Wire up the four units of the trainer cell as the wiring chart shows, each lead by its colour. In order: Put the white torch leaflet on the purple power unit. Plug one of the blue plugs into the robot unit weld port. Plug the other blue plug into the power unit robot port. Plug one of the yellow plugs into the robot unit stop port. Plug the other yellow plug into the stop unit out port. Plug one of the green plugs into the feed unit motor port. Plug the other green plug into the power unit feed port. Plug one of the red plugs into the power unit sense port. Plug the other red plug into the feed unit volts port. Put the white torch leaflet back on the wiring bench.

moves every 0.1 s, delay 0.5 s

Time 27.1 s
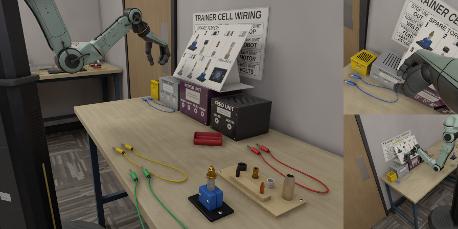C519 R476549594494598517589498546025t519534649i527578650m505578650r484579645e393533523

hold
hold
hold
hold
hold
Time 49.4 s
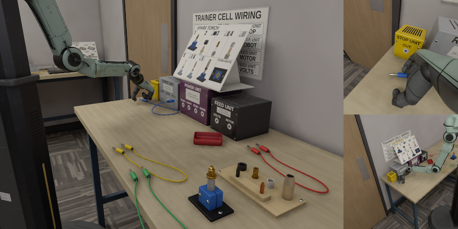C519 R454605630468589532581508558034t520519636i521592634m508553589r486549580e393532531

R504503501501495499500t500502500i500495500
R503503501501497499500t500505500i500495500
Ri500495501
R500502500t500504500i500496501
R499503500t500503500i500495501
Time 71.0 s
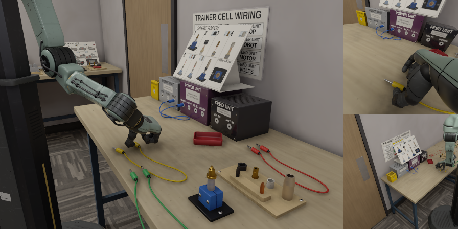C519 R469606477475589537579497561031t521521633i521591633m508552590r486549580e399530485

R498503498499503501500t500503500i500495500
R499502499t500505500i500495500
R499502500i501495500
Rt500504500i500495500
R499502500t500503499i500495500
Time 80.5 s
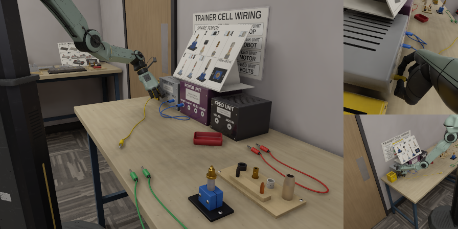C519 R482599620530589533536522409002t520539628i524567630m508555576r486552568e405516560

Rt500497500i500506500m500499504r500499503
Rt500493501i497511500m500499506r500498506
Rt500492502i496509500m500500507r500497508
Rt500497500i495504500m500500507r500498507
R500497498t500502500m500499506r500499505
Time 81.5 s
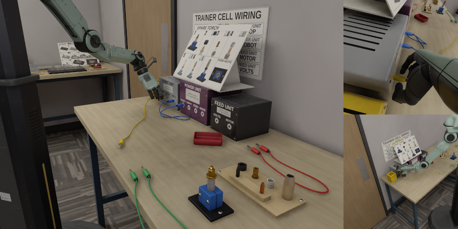C519 R481599619530590533536522409016t522531629i525579631m508553586r486548578e404517558

R520494450498507495500
R517499449499511496500
R513503449499514498500
R510506452500516501500
R507508455501518502500
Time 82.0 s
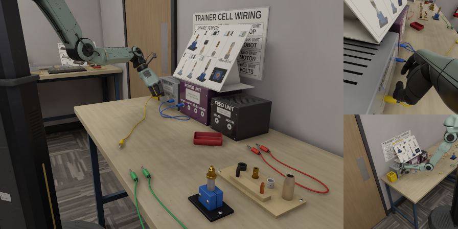C519 R486591603537588531534518408013t522534628i523579631m508553589r486548579e399525547

R505508459502519503500
R503508461503519504500
R502508460504518505500
R500509458504518505500
R499509456503518504500
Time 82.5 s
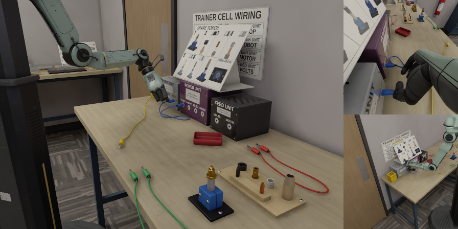C519 R494592576545587520511517402013t522534628i523579631m508553589r486548579e399529536

R498509454503518503500
R495508451503518503500
R491506449501518503500
R488503448500517502500
R485501449500517501500
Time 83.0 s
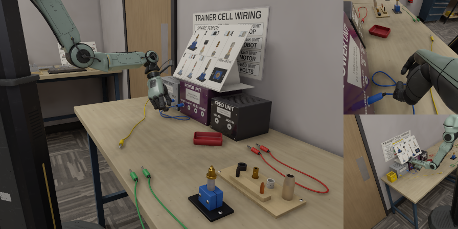C519 R495597550543590510472524407013t522534628i523579631m508553589r486548579e404529529

R482501450500518501500
R481500451500518502500
R478500452500518502500
R476500454500518501500
R473501454500518501500
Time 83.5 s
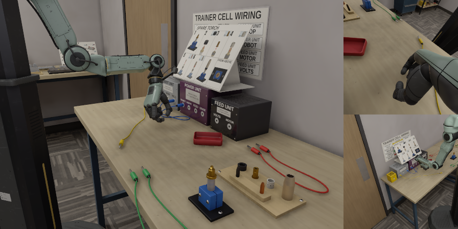C519 R490600521541591499442525423013t522534628i523579631m508553589r486548579e401532519

R472500456500518501500
R470500458500519501500
R470500461500519500500
R469500463500519500500
R469499465500519499500
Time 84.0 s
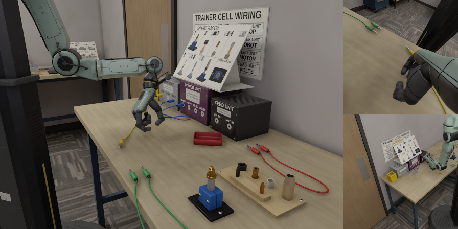C519 R479600496537592488420525445013t522534628i523579631m508553589r486548579e397534512

R468499468501519498500
R468500470501518498500
R471500475500516498500
R477500481499513498500
R487500489499507499500
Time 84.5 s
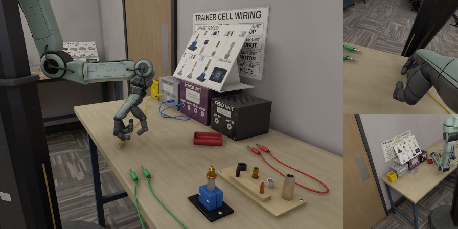C519 R460600471530593477405526481013t522534628i523579631m508553589r486548579e387536505

hold
hold
hold
B501500501
B508500509
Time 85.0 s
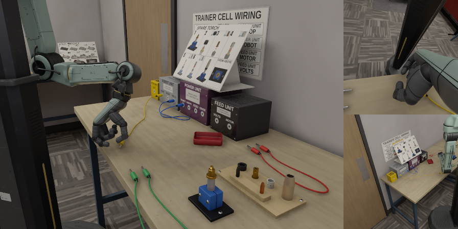C519 R447600458527592471405530506013t522534628i523579631m508553589r486548579e380537504

B519500523
B529501536
B534501542
B532501538
B523501529
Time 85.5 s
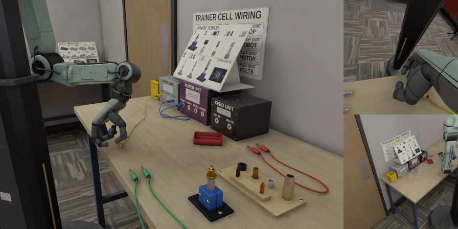C519 R447600460527592471405530505013t522534628i523579631m508553589r486548579e380537506

B511500514
hold
hold
hold
hold
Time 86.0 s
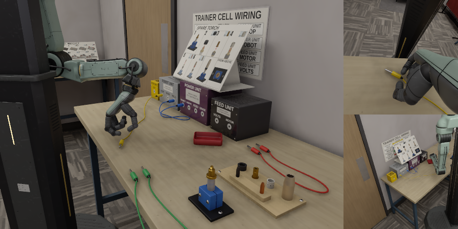C519 R454600487531592474405530493013t522534628i523579631m508553589r486548579e381537521

hold
hold
hold
hold
hold
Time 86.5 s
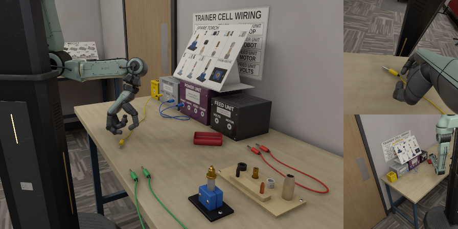C519 R454600488531592475405530492013t522534628i523579631m508553589r486548579e381537524

R498504497500500504500
R497509493499500508500
R496511489499501511500
R496513488499501512500
R496512489499500511500
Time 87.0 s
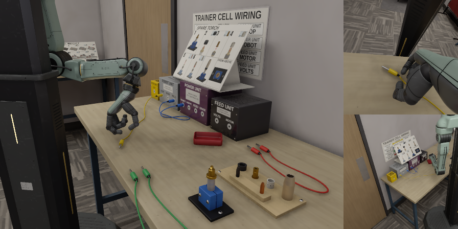C519 R454600488531592475405530492013t522534628i523579631m508553589r486548579e381537524

R496510492500500509500
R497510496500501505500
R499509499
R500506500
hold
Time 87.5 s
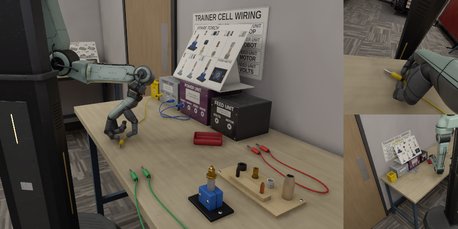C519 R452606483514595473401513492013t522534628i523579631m508553589r486548579e389535522

hold
Rt500501500i500499501
Rt500504500i500496501
Rt500504500
Rt500504500i500496501
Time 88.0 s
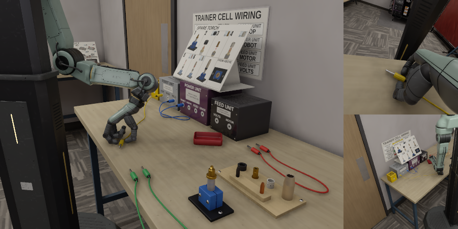C519 R450610481507596473400506493012t522534628i523578630m508553589r486548579e395534521

Ri500496501
Ri500496501
Rt500502500i500496501
Rt500502500i500499501
Rt500501498i500498499
Rt501507496i502493496m500500497r500500497
Rt502513493i503487493m500500496r500500496
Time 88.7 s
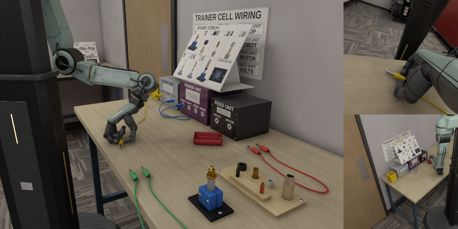C519 R450610481507596473400506493005t522539629i524574630m508553589r486548579e395534521

Rt502514493i503487494m500500496
Rt502515494i502487495m500500496r500500497
Rm500500496r500500497
Ri500487494m500500496r500500497
Rt503515493m500500496r500501497
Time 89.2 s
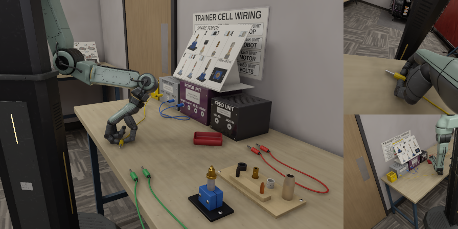C519 R450610481508596473400506493002t522540627i525570628m508553588r486548578e395534521

Rm500500496r500501497
hold
R500501500m500501497r500501497
R500497500500500497500
R500492501500499493500
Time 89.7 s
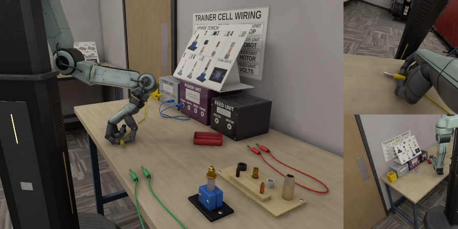C519 R451610481508596473400506493000t522541628i527569629m508553582r486548573e395534521

R501489505500497492500t503511495i501490495m500501499r500502499
R503489510499495493500t503507497i501494498m500501498r500502498
R505492514499493495500t502506497i501495498m500500499r500501499
R505495514499493497500
R504498508499496499500
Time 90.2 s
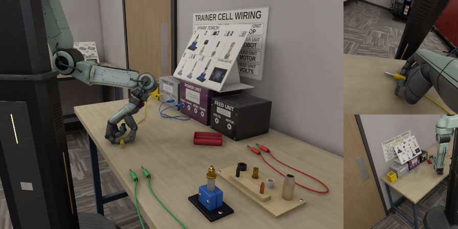C519 R451609481510596473401508493001t522541628i525569629m508554576r486550568e394535521

hold
hold
hold
hold
R502496510500494498500
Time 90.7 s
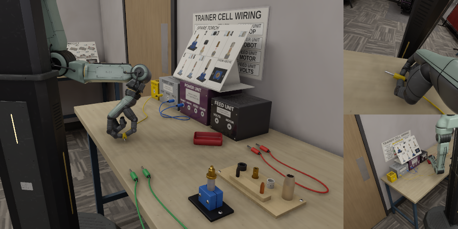C519 R453604487523594474403519482002t523540628i525570630m508554575r486552567e385536524

R505493520500489497500
R506491528499486496500
R507490534499483496500t501508497i501493496m500500501
R507492537501482496500t501507497
R508495538502482496500t502509496i502492496
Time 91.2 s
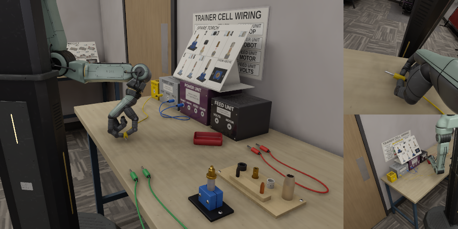C519 R454604488524594474404519481002t523540628i524570630m508554575r486552567e383536524

R508497541502482497500t502511495i502491495
R508498543503482498500t502512494i502489494
R507499544504483499500t502514494i502488494
R506499545504482499500t503515493i503486493
R505497546504482499500
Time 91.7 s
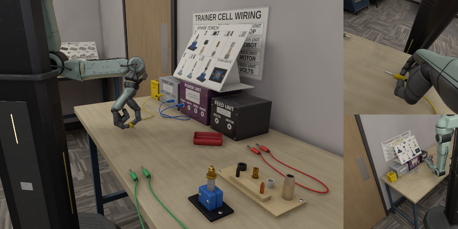C519 R458599506537591483416526453002t522540628i524569630m508554576r486552567e375537526

R504495546504482500500t503516493i501485492
R502493548504482500500i498485491
R500491549504482499500
R497488548504482499500
R495486548504482499500
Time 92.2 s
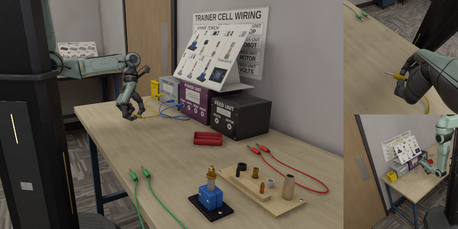C519 R461598531543590501437531429001t522541628i529569630m508554576r486552567e373537526

R495485549503483499500t505517491i503486492
R496487549503484499500
R500493550503484500500
R505499550503484500500
R508503550502485500500
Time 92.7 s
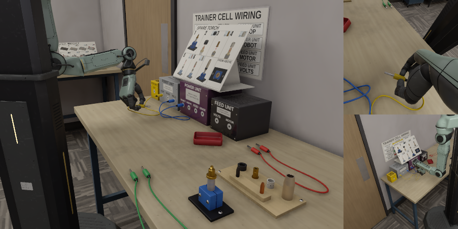C519 R461593559540589520464536414001t522541629i524569630m508554576r486552567e374537527

R509505551502485500500
R507504551502486500500
R505503551501486500500
R502503551500485500500
R499505550500485501500
